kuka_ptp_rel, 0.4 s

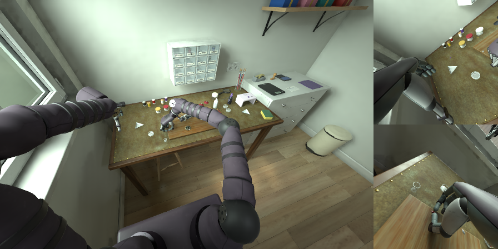R joints 28 74 67 71 -50 64 -60, 697 -82 11, 0 4 -100, 0 100 4, 0, tips 16 30 120, 17 50 122, 7 36 70, -9 34 62, -23 34 56. L joints -23 19 -12 107 -46 28 43, 653 179 233, 0 0 -100, -100 0 0, 114, tips 15 24 137, 21 -109 141, 4 -109 141, -13 -110 136, -28 -111 118. Torso joints 431. Camera 51 -25 727, 67 -22 -71, -31 -95 0

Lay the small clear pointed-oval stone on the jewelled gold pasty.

R: GRIP(11.3)
R: SET_thumb({thumb_x 0.1, thumb_y -6.2, thumb_z 1.6})
R: SET_index({index_x -0.2, index_y 5.7, index_z 0.1})
R: SET_middle({middle_x 0.0, middle_y -0.9, middle_z 8.6})
R: SET_ring({ring_x 0.0, ring_y -2.3, ring_z 6.2})
R: SET_little({little_x 0.1, little_y -2.0, little_z 6.0})
